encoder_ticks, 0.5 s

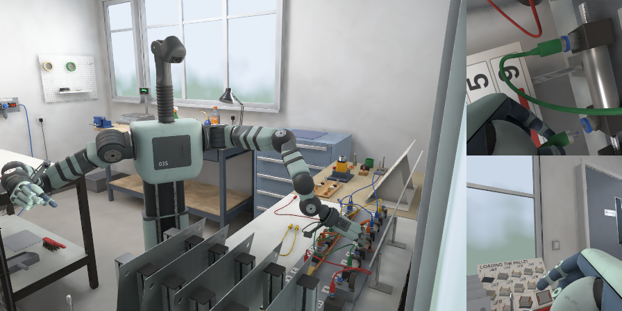R joints 148 125 59 121 39 -10 -54, 446 -389 318, 56 72 -41, 81 -38 46, 17, tips 12 19 105, 13 60 105, 5 37 62, -8 34 55. L joints 97 37 51 66 54 42 -69, 616 487 101, -10 77 -63, -99 -15 -3, 3, tips 12 -29 105, 13 -51 106, 5 -37 53, -8 -35 48. Torso joints 789. Base. Camera 1324 -255 632, -89 38 -25, 39 92 -1
3734,3471,2714,3419,2486,1933,1438,17,12,19,105,13,60,105,5,37,62,-8,34,55,3154,2474,2624,2795,2662,2522,1268,3,12,-29,105,13,-51,106,5,-37,53,-8,-35,48,789,0,0,2048

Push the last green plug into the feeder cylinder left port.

3733,3471,2715,3420,2487,1933,1438,17,12,19,105,12,60,105,5,37,62,-8,34,55,3083,2453,2588,2710,2564,2494,1246,0,13,-34,104,14,-47,104,5,-37,57,-8,-35,50,789,0,0,2048
